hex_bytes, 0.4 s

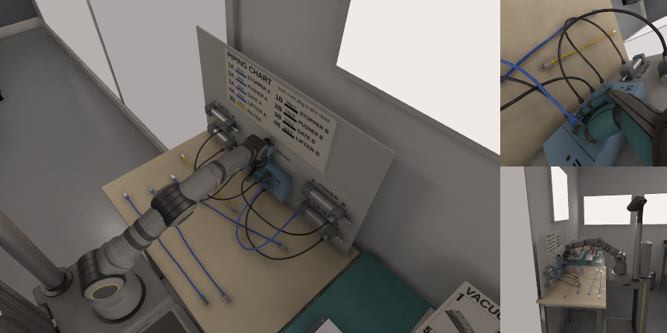R 55 939 747, 53 83 -15, -52 47 71, 9, tips 12 28 104, 18 48 106, 3 51 105. Base. Camera 1058, 0 75 66, 100 -1 0

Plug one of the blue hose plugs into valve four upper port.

7F57FD7C9800800800FFF80280280C800800800800800800800800800
